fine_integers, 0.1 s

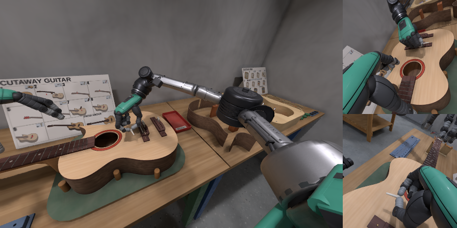R 494 -67 1012, -33 3 -94, -18 98 9, 0, tips 17 36 106, 19 54 108, 6 44 67, -10 41 60, -22 40 54. L 483 155 1101, -6 -27 -96, -53 82 -20, 96, tips 15 12 123, 21 -106 124, 4 -106 125, -13 -107 122, -28 -104 102. Base. Camera 145 -41 1304, 74 -41 -54, -45 -89 6
49359,-6666,101243,2760,-27947,-895,0,1733,3551,10598,1877,5373,10841,634,4433,6698,-1038,4125,5964,-2186,4008,5391,48297,15458,110125,8148,-28706,3776,9600,1504,1198,12309,2109,-10566,12423,402,-10619,12530,-1253,-10691,12154,-2814,-10436,10223,0,0,0

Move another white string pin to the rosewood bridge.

50415,-9403,102218,3532,-30458,-906,0,1746,3754,10497,1940,5120,10682,629,4444,6725,-1052,4135,5971,-2157,4002,5393,48272,15417,110165,8150,-28716,3770,9600,1503,1197,12309,2111,-10563,12424,402,-10617,12531,-1255,-10692,12153,-2815,-10435,10223,-1,1,4
